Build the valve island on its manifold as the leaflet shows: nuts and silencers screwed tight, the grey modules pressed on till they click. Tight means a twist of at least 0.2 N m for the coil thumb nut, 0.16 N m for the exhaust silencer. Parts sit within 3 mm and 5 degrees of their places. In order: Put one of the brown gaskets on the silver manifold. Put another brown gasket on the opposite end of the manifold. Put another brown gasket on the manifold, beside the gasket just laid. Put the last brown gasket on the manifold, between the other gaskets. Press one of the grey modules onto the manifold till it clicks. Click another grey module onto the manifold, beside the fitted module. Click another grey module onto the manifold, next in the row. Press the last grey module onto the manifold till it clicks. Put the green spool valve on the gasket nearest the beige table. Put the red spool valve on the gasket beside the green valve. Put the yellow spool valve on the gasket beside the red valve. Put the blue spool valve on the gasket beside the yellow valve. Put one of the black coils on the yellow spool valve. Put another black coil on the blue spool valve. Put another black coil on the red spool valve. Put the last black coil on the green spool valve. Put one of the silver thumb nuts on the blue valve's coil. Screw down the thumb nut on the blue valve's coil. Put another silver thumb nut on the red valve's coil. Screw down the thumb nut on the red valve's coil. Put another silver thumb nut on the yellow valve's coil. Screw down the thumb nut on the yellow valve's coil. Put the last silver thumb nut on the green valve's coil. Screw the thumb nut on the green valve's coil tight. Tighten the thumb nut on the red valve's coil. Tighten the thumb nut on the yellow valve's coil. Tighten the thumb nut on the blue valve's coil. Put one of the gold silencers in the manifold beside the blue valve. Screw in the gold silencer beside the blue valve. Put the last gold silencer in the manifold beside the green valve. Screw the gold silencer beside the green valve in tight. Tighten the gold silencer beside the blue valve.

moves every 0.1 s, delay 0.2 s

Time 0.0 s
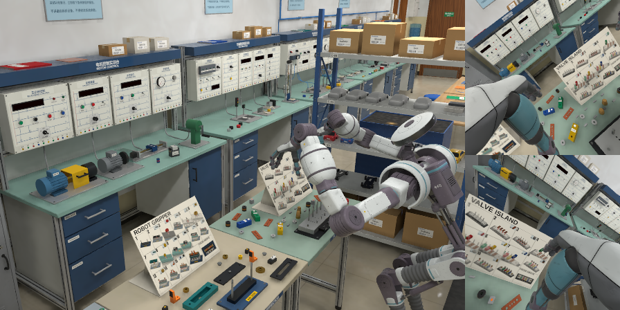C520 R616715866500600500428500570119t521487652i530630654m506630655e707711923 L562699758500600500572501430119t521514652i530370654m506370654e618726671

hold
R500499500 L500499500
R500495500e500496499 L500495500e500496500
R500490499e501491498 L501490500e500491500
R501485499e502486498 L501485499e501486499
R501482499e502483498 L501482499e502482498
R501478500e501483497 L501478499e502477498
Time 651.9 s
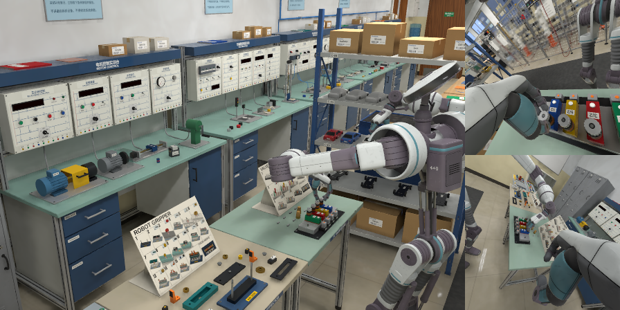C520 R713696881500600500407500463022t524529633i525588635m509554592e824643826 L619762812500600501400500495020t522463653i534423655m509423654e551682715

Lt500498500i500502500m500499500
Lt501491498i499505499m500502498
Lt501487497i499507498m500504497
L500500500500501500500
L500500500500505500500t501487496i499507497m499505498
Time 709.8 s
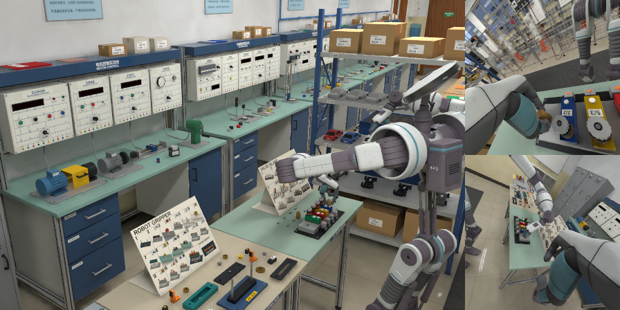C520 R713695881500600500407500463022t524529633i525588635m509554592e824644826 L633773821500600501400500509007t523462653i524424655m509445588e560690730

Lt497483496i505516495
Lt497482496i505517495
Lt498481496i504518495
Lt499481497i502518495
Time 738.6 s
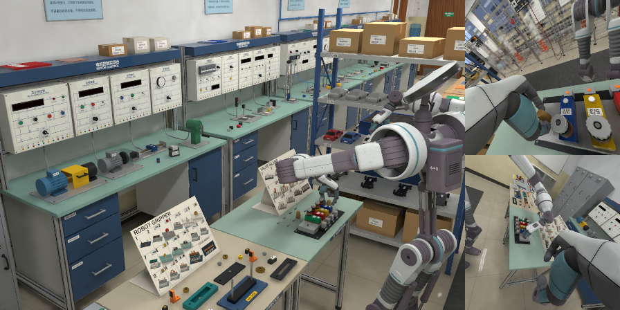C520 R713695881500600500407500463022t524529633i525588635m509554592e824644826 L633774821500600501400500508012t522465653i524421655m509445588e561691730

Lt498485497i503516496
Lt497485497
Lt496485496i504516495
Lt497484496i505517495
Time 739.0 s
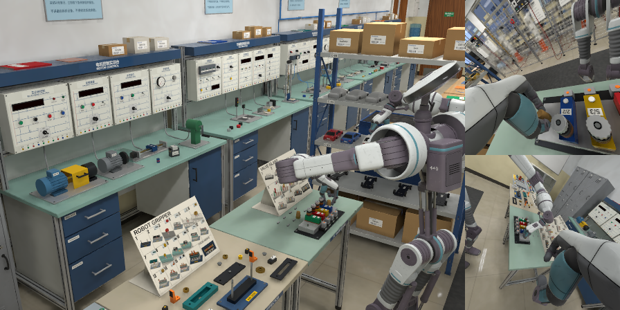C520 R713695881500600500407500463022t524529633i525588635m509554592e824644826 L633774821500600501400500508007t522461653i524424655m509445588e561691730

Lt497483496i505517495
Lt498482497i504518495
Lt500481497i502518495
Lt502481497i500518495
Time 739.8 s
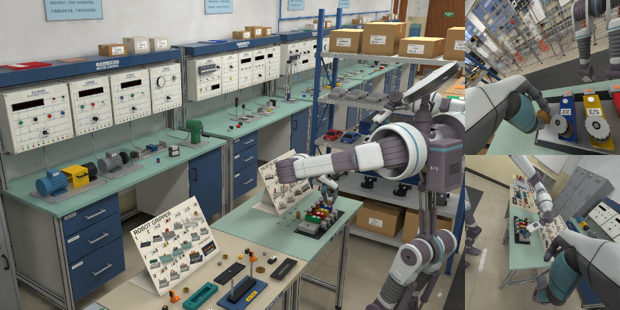C520 R713695881500600500407500463022t524529633i525588635m509554592e824644826 L633774821500600501400500508000t508455653i537431656m509445588e561691730

Lt502506500i497494500
L500500500t511509500i490492500
Lt517509500i485492500
Lt514505500i487496500
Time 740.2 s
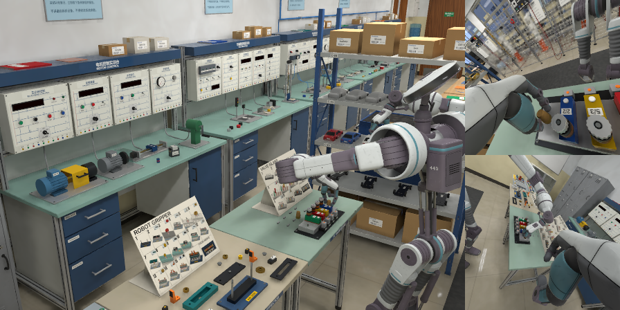C520 R713695881500600500407500463022t524529633i525588635m509554592e824644826 L633774821500600501400500509003t506459653i538426655m509445588e561691730

Lt508497499i493504499
Lt503488498i499512498
Lt502483496i502516496
Lt498485496i503516496
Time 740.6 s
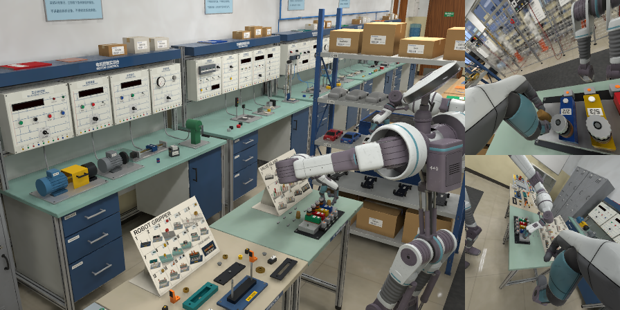C520 R713695881500600500407500463022t524529633i525588635m509554592e824644826 L633774821500600501400500508009t522464653i523422655m509445588e561691730

hold
Lt497485496i504516495
Lt497484496i504516495
Lt497482496i504517495
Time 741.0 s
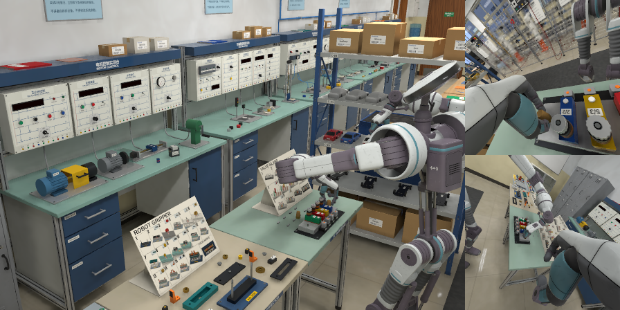C520 R713695881500600500407500463022t524529633i525588635m509554592e824644826 L633774821501600501400500508007t521462653i525424655m509445588e561691730

Lt498482497i504517495
Lt499481497i504518495
Lt500481497i502518495
Lt502481497i499518495
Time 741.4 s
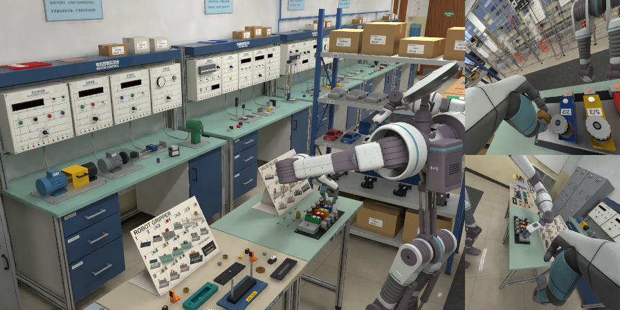C520 R713695881500600500407500463022t524529633i525588635m509554592e824644826 L633774821500600501400500508004t514460653i532426656m509445588e561691730

Lt496498500i502502500
Lt495501500i504499500
Li504498499
Lt500505499i500495499
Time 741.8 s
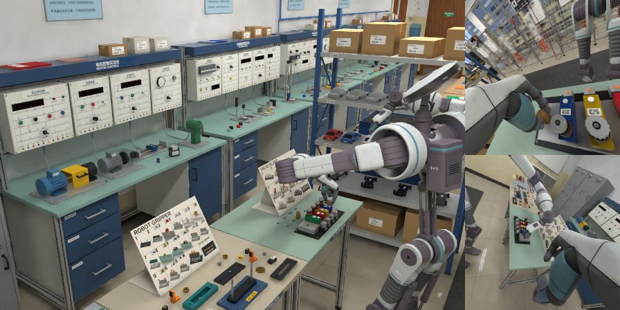C520 R713695881500600500407500463022t524529633i525588635m509554592e824644826 L633774821500600501400500508000t507455653i538430656m509445588e561691730

Lt508508500i493492500
Lt515510500i486491500
Lt516507500i485494500
Lt511501499i491500499
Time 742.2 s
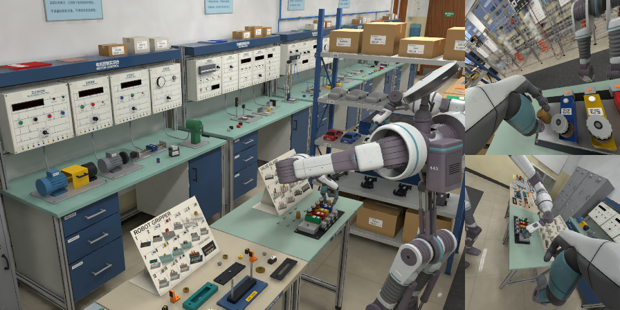C520 R713695881500600500407500463022t524529633i525588635m509554592e824644826 L633774821500600501400500508006t510461653i535424655m509445588e561691730

Lt505491498i497509498
Lt502485497i502516497
Lt498484497i503517497
hold
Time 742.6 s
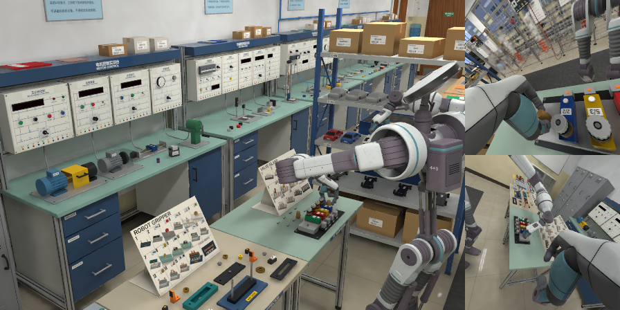C520 R713695881500600500407500463022t524529633i525588635m509554592e824644826 L633774821500600501400500508008t523462652i524423654m509445588e561691730

Lt497485496i503515495
Lt497484496i504516495
Lt497483496
Lt497482496i504517495
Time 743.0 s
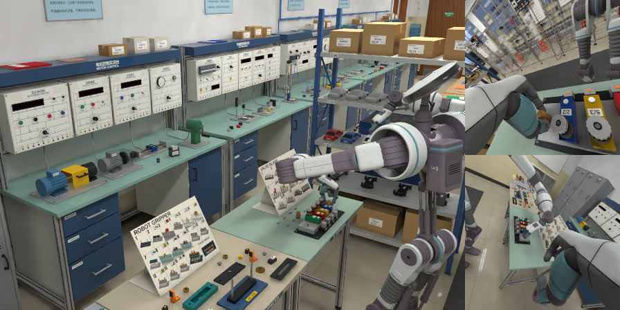C520 R713695881500600500407500463022t524529633i525588635m509554592e824644826 L633774821501600501400500508006t520462653i526425655m509445588e561691730

Lt498481496i503518494
Lt499481497i502518495
Lt502481497i500517495
Lt496496500i504504500
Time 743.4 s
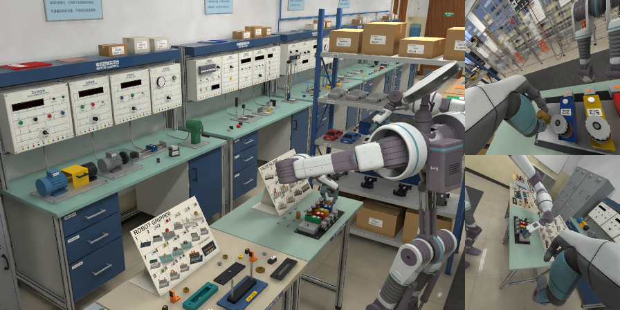C520 R713695881500600500407500463022t524529633i525588635m509554592e824644826 L633774821500600501400500508002t512458653i533427655m509445588e561691730

Lt495499500i504501500
Lt495501500i505499500
Lt498503500i502497499
Lt505507499i496493499
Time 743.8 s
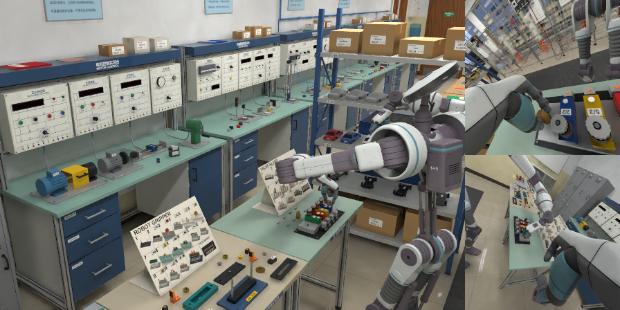C520 R713695881500600500407500463022t524529633i525588635m509554592e824644826 L633774821500600501400500508000t506456653i539430656m509445588e561691730

Lt512509500i488491500
Lt516508500i484492500
L500501500t513504500i488498500
Lt507495499i495506499
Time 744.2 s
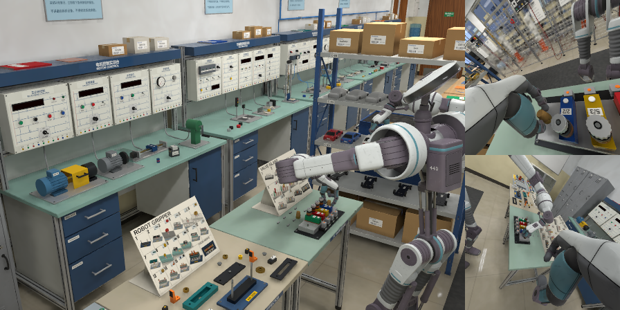C520 R713695881500600500407500463022t524529633i525588635m509554592e824644826 L633774821500600501400500508009t513463653i532422655m509445588e561691730

Lt504487497i501514497
Lt502483496i503517496
Lt498485497
hold
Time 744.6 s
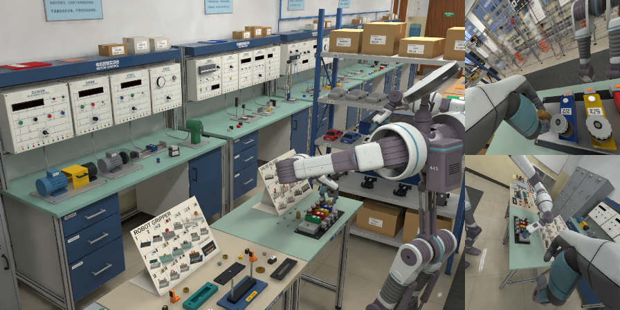C520 R713695881500600500407500463022t524529633i525588635m509554592e824644826 L633774821500600501400500508007t523462653i524424655m509445588e561691730

Lt497485496i504516495
Lt497484496
Lt497483496i505517495
Lt498482496i504518494
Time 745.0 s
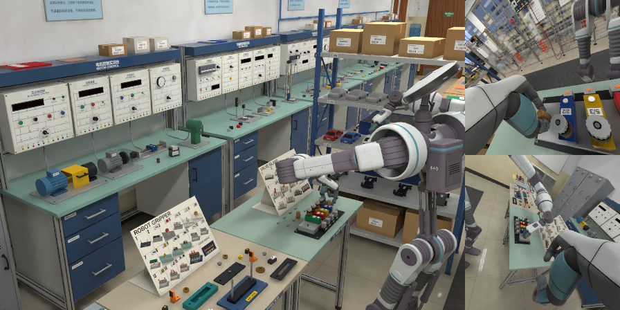C520 R713695881500600500407500463022t524529633i525588635m509554592e824644826 L633774821500600501400500508006t519461653i527424655m509445588e561691730

Lt499481497i503518495
Lt501481497i501518495
Lt503482497i499517495
Lt496498500i503502500
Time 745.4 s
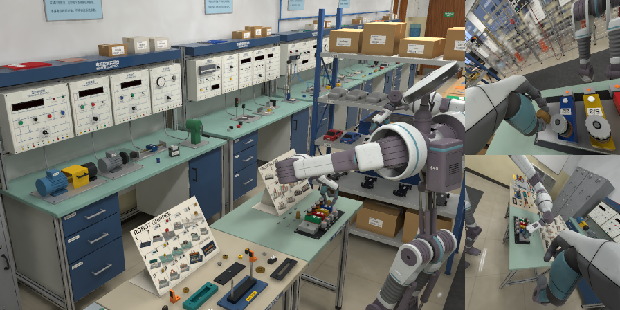C520 R713695881500600500407500463022t524529633i525588635m509554592e824644826 L633774821500600501400500508000t511457653i534428655m509445588e561691730

Lt495501500i504499500
Lt496503500i503498500
Lt501506500i498495500
Lt509509500i491492500
